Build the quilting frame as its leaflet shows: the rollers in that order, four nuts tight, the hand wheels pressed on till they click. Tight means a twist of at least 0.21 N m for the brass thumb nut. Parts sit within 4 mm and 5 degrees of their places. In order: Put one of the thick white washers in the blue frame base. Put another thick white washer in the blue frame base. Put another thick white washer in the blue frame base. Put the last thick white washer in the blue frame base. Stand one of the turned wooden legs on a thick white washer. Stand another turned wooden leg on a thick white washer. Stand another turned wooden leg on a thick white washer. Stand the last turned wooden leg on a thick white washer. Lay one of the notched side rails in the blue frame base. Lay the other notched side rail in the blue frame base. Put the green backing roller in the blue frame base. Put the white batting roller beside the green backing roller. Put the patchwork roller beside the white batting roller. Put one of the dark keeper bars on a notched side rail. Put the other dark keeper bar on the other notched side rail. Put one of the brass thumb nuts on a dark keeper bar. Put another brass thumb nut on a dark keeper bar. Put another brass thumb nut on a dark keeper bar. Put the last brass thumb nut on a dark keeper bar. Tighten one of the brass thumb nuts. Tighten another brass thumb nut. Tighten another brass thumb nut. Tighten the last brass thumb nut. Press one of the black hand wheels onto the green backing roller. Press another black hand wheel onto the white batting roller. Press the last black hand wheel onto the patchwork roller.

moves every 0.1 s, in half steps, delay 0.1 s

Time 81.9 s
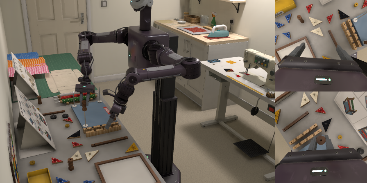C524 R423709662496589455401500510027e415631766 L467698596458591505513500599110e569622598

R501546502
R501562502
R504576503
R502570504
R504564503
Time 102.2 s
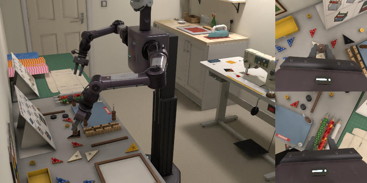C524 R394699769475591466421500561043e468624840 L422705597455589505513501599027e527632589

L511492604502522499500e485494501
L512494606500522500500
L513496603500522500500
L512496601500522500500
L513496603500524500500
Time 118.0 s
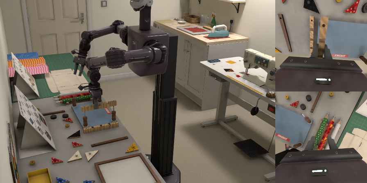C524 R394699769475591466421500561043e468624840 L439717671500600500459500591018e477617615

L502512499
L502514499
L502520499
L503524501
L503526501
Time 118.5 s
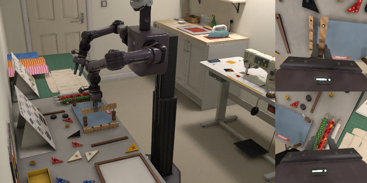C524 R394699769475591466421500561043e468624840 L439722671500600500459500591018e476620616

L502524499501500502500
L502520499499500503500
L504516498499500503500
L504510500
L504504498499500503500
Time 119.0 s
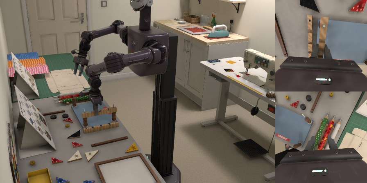C524 R394699769475591466421500561043e468624840 L439727671499600500459500591018e475623616

L502504499
Le497500504
hold
hold
L504504498501500502516
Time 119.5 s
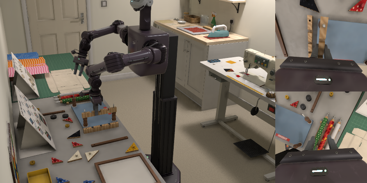C524 R394699769475591466421500561043e468624840 L439727671499600499459500591018e475623616

hold
hold
hold
hold
L502502499
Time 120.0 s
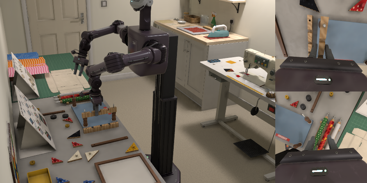C524 R394699769475591466421500561043e468624840 L439728671498600500459499591034e475623616

hold
hold
hold
hold
L504484500
L504466500
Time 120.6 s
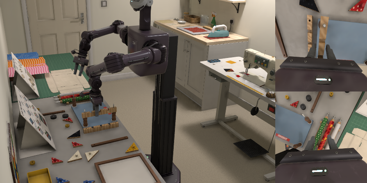C524 R394699769475591466421500561043e468624840 L439728671498600500459499591034e475622616

L503438501503500501500
L504418494508500503500e528454475
L507428468516502505500
L512462443521502507500
L513516440525502510500
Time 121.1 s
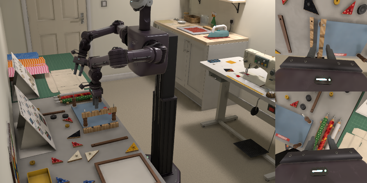C524 R394699769475591466421501561043e468625840 L440711667495600508460490591034e489614604

L509562455525502510500
L506586475521502507500
L503586492516502505500
L504566500509500505500
L504540500e498516501
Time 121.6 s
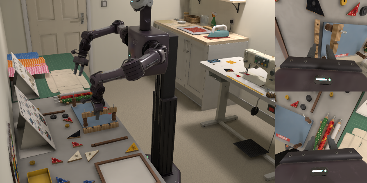C524 R394699769475591466421500561043e468625840 L442729659489595528463470588034e500628597

Re494500496 L504518500
L503504501
L502500499
hold
L502500499
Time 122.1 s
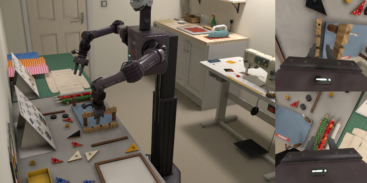C524 R394699769475591466421500561043e468625840 L442733659488595528463470588034e499627597

L504508500
L504518500
L506534499502500499500
L505546497
L504548498
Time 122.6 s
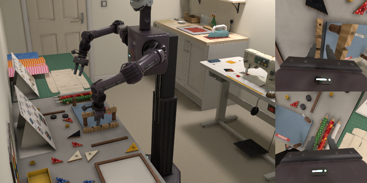C524 R394699769475591466421500561043e468625840 L442739659488595529462469587034e497632598

L504540498
L502528499
L502516499
hold
L504502498500500500467
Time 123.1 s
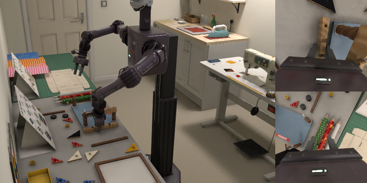C524 R394699769475591466421500561043e468625840 L442747659488595528462469587034e496635600

hold
L504504498
hold
hold
hold
hold
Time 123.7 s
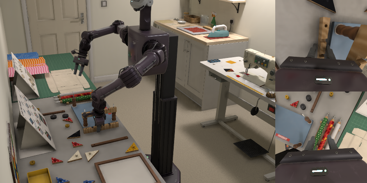C524 R394699769475591466421500561043e468625840 L443747658488595528462470588018e496635600

hold
hold
hold
L502488499
L500468500
L500440500
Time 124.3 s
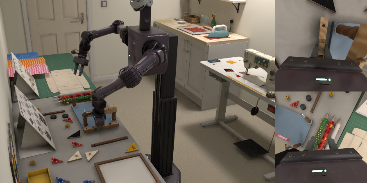C524 R394699769475591466421500561043e468625840 L442744659488595529462469587018e497634599

L504420498498500501500
L505408497495500498500
L504400498491500495500
L501398502490500494500e493444504
L495400509488500493500e475440517
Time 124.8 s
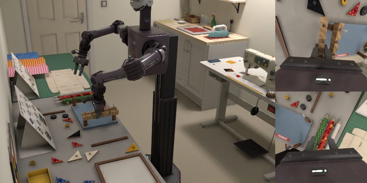C524 R394699769475591466421500561043e468625840 L443719658490597523462475589018e500621597

L478414528486500494500e448450534
L463434552486500494500e423456556
L452456570485500492500
L448474579485498492500
L447488582487498495500
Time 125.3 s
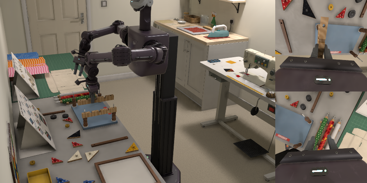C524 R394699769475591466421500561043e468625840 L431703673497600509460491591018e479610614

L446498580487500497500
L448500577489500496500e434494610
L454502569492500497500e451482609
L465504551e469490582
L479504530
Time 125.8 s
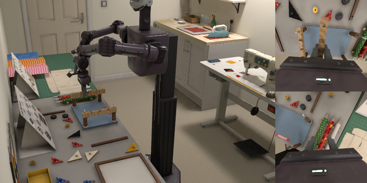C524 R394699769475591466421500561043e468625840 L418704693500600500460500591018e464608641

L493502512
L500500500500500500500
hold
hold
L504498500
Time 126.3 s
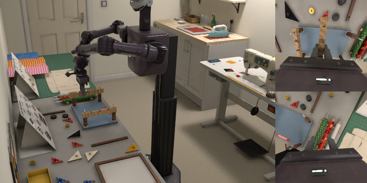C524 R394699768475591466421500561043e468625840 L416704695500600500459500591018e463608643

B498494500
B495483500
B492472501
B490463501
B488456500
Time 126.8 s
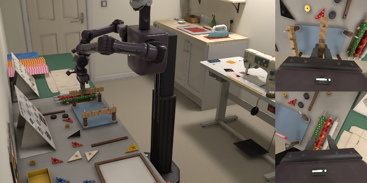C524 R393699779475591467421500561043e467625851 L415704706500600500459500591018e462608655

B487453500
B488455501
B489459501
B491466501
B493476501
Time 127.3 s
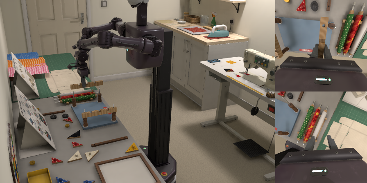C524 R389699805475591466420501561043e463625875 L412704731500600500459500591018e459608678

B496488500
hold
hold
hold
hold
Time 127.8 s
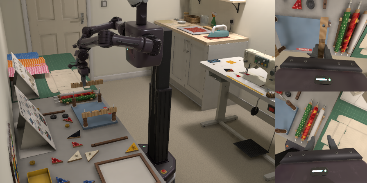C524 R389699806475591466420500560043e462625878 L412704733500600500459500591018e459608681

hold
hold
hold
hold
hold
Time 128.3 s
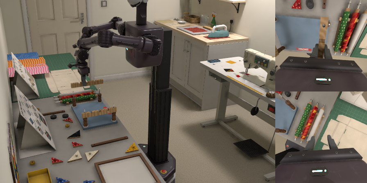C524 R389699807475591466420500561043e463625879 L411704734500600500459500591018e458608682

hold
L504508500
L504516500
L504520498
L503520496
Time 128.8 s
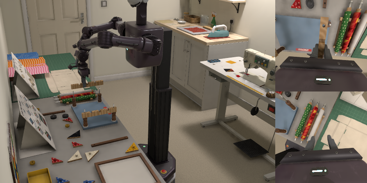C524 R389699807475591466420500561043e463625879 L412708734500600500459500591018e458610682

L502512499
L502502499
hold
hold
L497500513
L492504524
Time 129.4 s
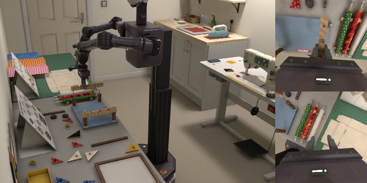C524 R389699807475591466420500560043e463625879 L411709734500600500459500591018e457612683

L492506529
L492508524
L495508513
L499506503
L503506496
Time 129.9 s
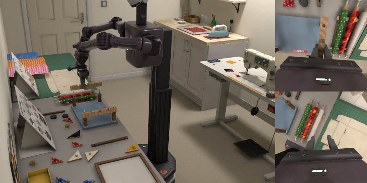C524 R389699807475591466420500561043e463625879 L409712740500600500459500591018e456614689

L505506496
L504504498
L504504498
L504506498
L504506498
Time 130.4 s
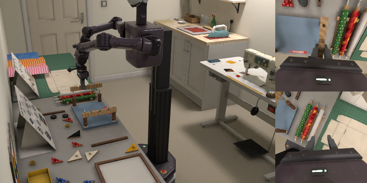C524 R389699807475591466420500560043e463625879 L409714739500600500459500591018e455615689

hold
hold
hold
L503504501
L503510501
L504510498
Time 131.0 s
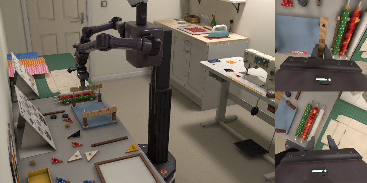C524 R389699807475591466420500561043e463625879 L409716740500600500459500591018e455616689

L504510498
L504514498
L504516498
L504518498
L502522499
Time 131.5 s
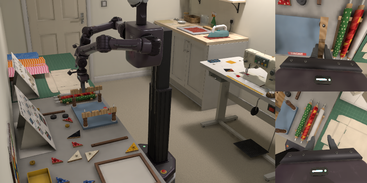C524 R389699807475591466420500561043e463625879 L409720739500600500459500591018e455619690

L504526498
L504524498
L504518498499500503500
L504514500
L504510500499500503500
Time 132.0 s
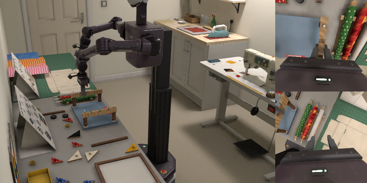C524 R389699807475591466420500561043e463625879 L409727739499600499459500591018e454623691

L504504500
hold
hold
L503502501499500503516
hold
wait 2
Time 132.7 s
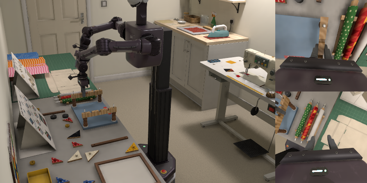C524 R389699807475591466420500561043e463625879 L409727740499600499459500591021e454623691

hold
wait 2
L504498498
hold
hold
R501506488502502499500 L502484499
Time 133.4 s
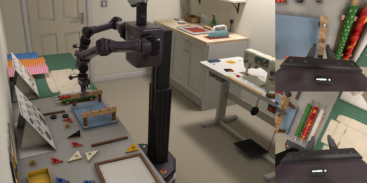C524 R389699807475591466420500561043e463625879 L409728740498600499459500591034e454623691

R497514475504504498500 L505468496
R491526455506510495500 L512454479501502502500
R489536441509514491500 L524450457499504503500
R489540432513518489500 L536462433498506505500e522458436
R488542430514522488500 L544478414496510506500
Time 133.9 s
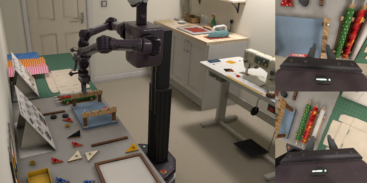C524 R386706797477594474426501567043e444626870 L412718734496600498461500592034e458614679

R489540432514524487500 L549482409496512506500
R488536435514524484500 L551482413497512508500
R489536436513524485500 L549484414496514511500
R492538433513524485500 L548484412496516511500
R492540430513522485500 L545484415496516511500e567476432
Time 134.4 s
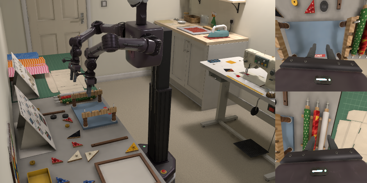C524 R382718778487599490444501583043e421630845 L425713708487599496473500596034e473607656

R493540426510522484500e449516387 L544484416496516511500
R492540428506518486500 L544482414498516510500
R490534434506514490500 L544482414499516512500e605514424
R496528451504510494500 L545482415499516512500e620534426
R498518468 L547482414499514512500e632542438
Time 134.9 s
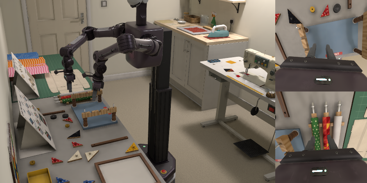C524 R379729758500600500459500591043e412635819 L437709684476597497488500599034e501607635

R500508487 L548480416499514512500e644544454
L548480416497516513500e649550472
L547478414499516512500
L546478413500514509500
L546480413500512509500
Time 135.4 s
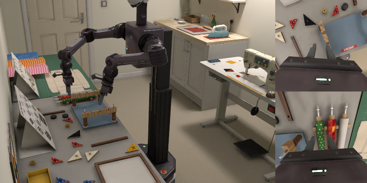C524 R379731755500600500460500592043e411636817 L450703660464593501503500600034e543621629

L544480414500510509500
L545482420499510507500
L542484426498508505500
L530488447499504503500
L518494469500502500500
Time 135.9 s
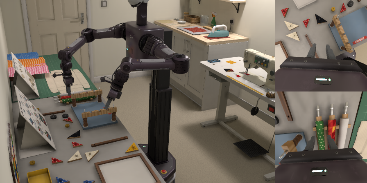C524 R379731755500600500460500591043e411636816 L461699637458591505512500599034e565631638

L507498488
L502500499500500500500
hold
hold
hold
hold
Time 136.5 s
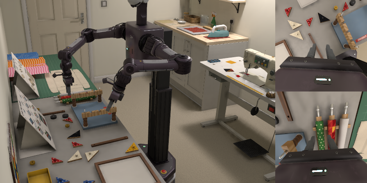C524 R379731755500600500460500591043e411636816 L463698634458591505513500599034e566631638

L500498504
R500498504 L499498507
hold
hold
hold
R504510500500500500497
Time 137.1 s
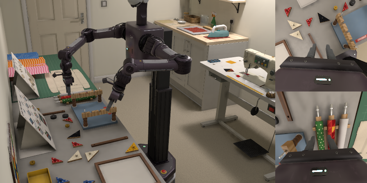C524 R379731756500600500460500591043e411636817 L462698635458591505513500599034e565631638

R506522499500500500507
R509538500
R510548502500498500500
R508548503
R504542503
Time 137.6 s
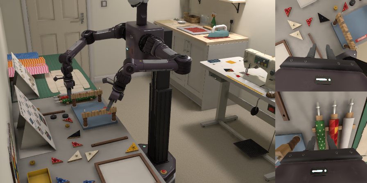C524 R380740755501600500459500591040e412641814 L462698635458591505513500599034e565631638

R502530504
R501518502
hold
R501500502
R502498504501500502460
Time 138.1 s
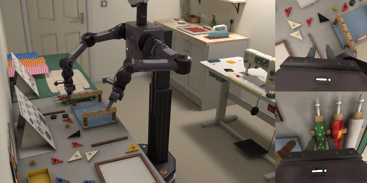C524 R380747755501600500459500591040e413643813 L462698635458591505513500599034e565631638

hold
R501500502
R501500502
hold
hold
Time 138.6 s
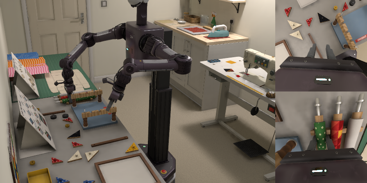C524 R380746755500600501459499591031e412643812 L462698635458591505513500599034e565631638

hold
hold
hold
hold
R502486504
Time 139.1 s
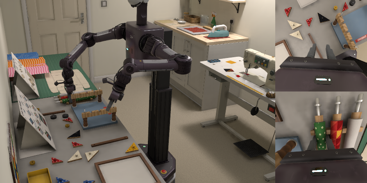C524 R380746755500600501459499591031e412643813 L462698635458591505513500599034e565631638

R504468503
R501440502 L502496504
R502416504
R502400504
R504398500499502498500e493436508
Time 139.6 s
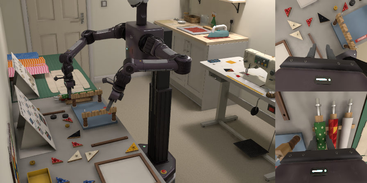C524 R380732755499600500459499591031e411635818 L462698635458591505513500599034e566631638

R517408480499516498500e492426488
R531424463502532499500e495432471 Le495504498
R538448455502552499500e497442457
R540470454500570500500e499448458
R536482460500576500500e501458457
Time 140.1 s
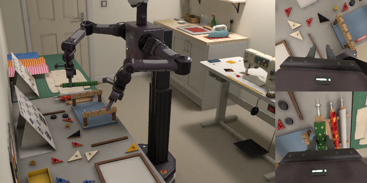C524 R387712747500600500490500599031e410617812 L462698635458591505513500599034e565632638

R533488464499578498500e501478462
R532494464499578498500e500496464
R532496464499578498500e501498462
R534496461500578500500e502496463
R537496457500576500500e504494458
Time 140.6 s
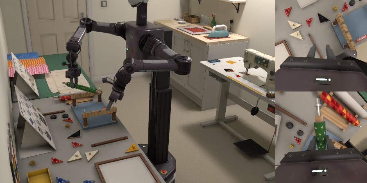C524 R396710735500600500561500579031e411614802 L462698635458591505513500599034e565632638

R546496448499566498500e506500448
R551498441499554498500e509500437
R547512446500532500500e510506439
R539524456e509514451
R523530475e507518468
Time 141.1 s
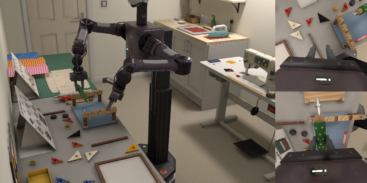C524 R408711720500600501591500542031e413614787 L462698635458591505513500599034e565632638

R511526490497500499500
R504518498
R501510502
R504504503
R504500503
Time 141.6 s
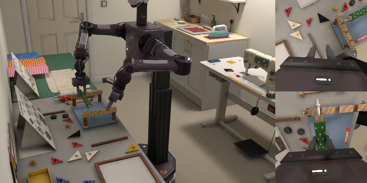C524 R410717717500600500591500541031e413617785 L462698635458591505513500599034e565632638

hold
hold
R501502502497500499500
R501504502496502500500
R502504504495502498500
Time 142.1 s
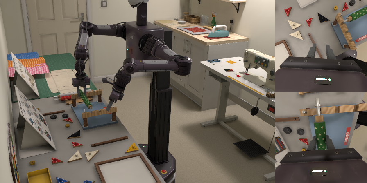C524 R410718717501600499591500541031e413618786 L462698635458591505513500599034e565632638

R501504502
R501506502497500499500
R501506502
R501508502
R503508501
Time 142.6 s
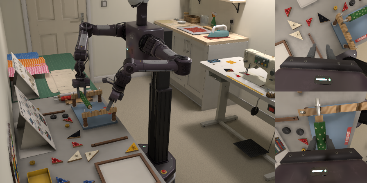C524 R410720717501600497591500541031e413620787 L462698635458591505513500599034e565632638

R504508503
R502508504
hold
hold
hold
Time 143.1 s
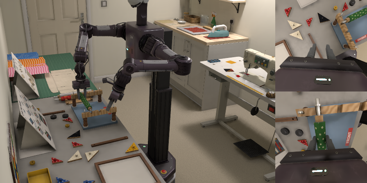C524 R411722717501600497591500541031e413621787 L462698635458591505513500599034e565632638

R501498502
R499500503
R502502504500500500500
R502504504501500502500
R502506504503500501500
R502508504503500501500
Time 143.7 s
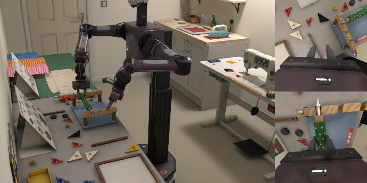C524 R411724717501600498591500541031e413621786 L462698635458591505513500599034e565632638

R500508504504500503500
R500506504504500503500
R500506504
R500506504503500501500
hold
